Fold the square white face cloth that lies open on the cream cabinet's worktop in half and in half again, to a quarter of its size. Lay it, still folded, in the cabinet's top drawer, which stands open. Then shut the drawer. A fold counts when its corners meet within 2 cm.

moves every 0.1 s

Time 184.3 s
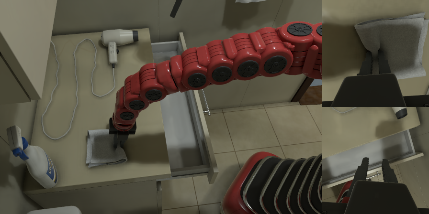C555 R511643454470595509529500596026e579591443 L463709359477597497403477488010e523618364

L501500499e510527494
Le509528491
Le508527489
Le506525487
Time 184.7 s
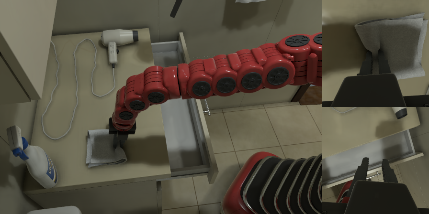C555 R511643454470595509529500596026e579591443 L463709359477597497403477488010e526625362

L504497501500501500500e507521487
L508484504500504500500e509515486
L514470508500508499500e512509483
L518453513500512499500
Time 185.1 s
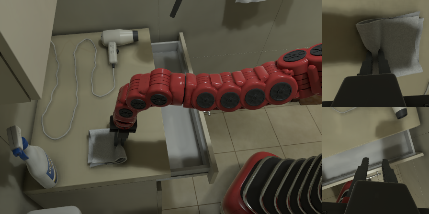C555 R511643454470595509529500596026e579591443 L465706360477597498403477491010e530631357

L525447517499515498500
L532448522499518497500
L539457526499519496500e513485488
L547471532499520496500e514490489
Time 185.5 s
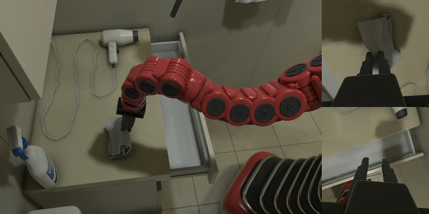C555 R511643454470595509529500596026e579591443 L473690366478598500403478507010e534630350

Re499500501 L552485536499520496500e517497493
Re499500501 L556495539499520496500e517502495
R502499500e500500501 L557502539499520496500e517504499
L558504540499519496500
